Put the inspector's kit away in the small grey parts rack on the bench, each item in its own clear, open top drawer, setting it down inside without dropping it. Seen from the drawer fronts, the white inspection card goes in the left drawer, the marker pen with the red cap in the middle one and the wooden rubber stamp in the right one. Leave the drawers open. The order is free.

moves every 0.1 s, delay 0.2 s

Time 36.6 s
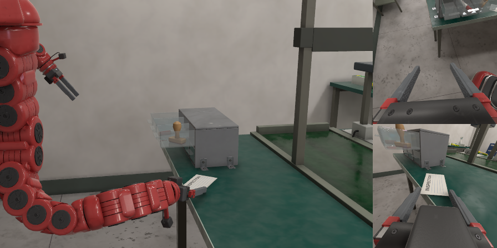C514 R507624538542527587590500457075e431614464 L383577668563577506509501400080e323544622

R501448499491504507500
R500438499489505508500
R500432498488505509500e539431480
R499431497487506510500
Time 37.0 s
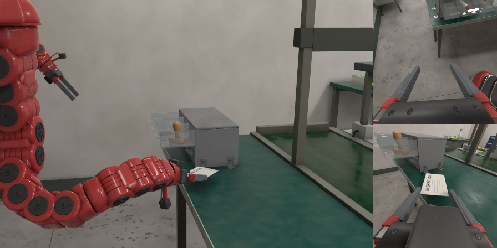C514 R507612538543536582588501453075e434605460 L383577668563577506509501400080e323544622

R499429499486507511500
R498430503485508511500
R498433514484509511500e563416525
R497437527485511510500e557411539 Le500500501
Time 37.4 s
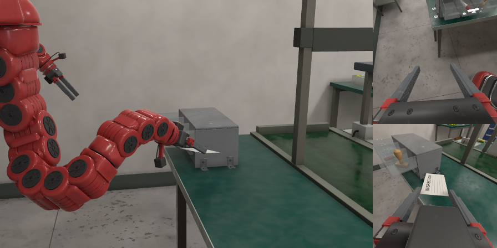C514 R507590538544552573585503447075e447583454 L383577668563577506509501400080e323544622

R496447542490513507500e543421552
R495459555496515504500e528440562 Le500500500
R494473564500516500500e516466573 Le500500499
R493485569502515498500
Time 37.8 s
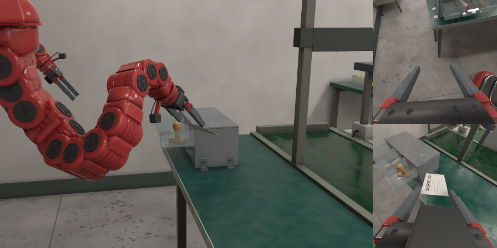C514 R506572547545567559578503438075e465558464 L384577668563577506509501400080e323544622

R491493571503514498500e500497585 Le499499500
R489499571503514498500e493503587
R486500571503513498500e486511593 Le500500501
R484501571502513497500e477515596
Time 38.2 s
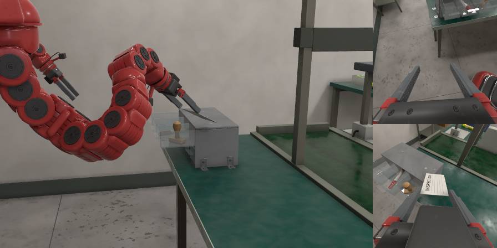C514 R504568568554566552567503426075e469549487 L383577668563577507509501400080e323544622

R481502570502513498500e468517597 Le500499501
R478501570502513498500e458518597 Le500499502
R474503567502514498500e448519595
R469503566502513497500e438519595
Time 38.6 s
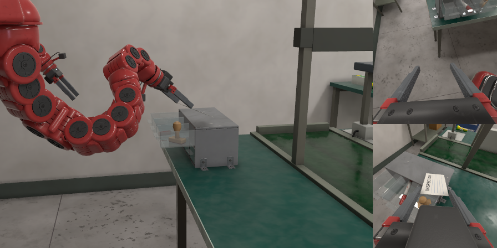C514 R500568591562563546556505418075e463553516 L383577668563577506509501400080e323544622

R467503563501514497500e428516591
R465503560501514497500e421511585 Le499499501
R463502557501514497500e414502578
R461502554501513497500e412496572
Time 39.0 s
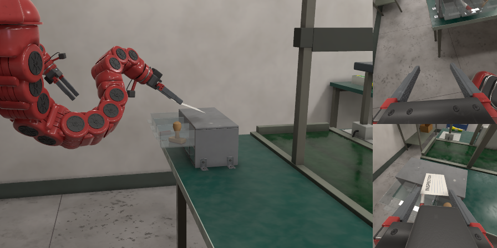C514 R491569612569562538544507410075e446558545 L383577668563577506509501400080e323544622

R459505552501513496500e410493567
R456506551500512496500e414487562
R456505547500510496500e425480553
R459502542500508496500
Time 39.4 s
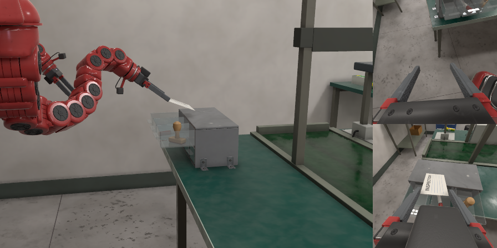C514 R481570630575560528529509405075e420556569 L383578668563577506509501400080e323544622

R467499533
R476499523500502498500
R486498513
R494500506
